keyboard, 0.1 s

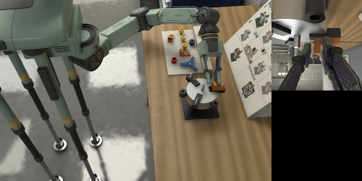R 266 872 724, 4 58 -82, 100 0 5, 21. Base. Camera 1009, -3 79 61, 100 4 0

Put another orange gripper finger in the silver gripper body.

> r5 w8
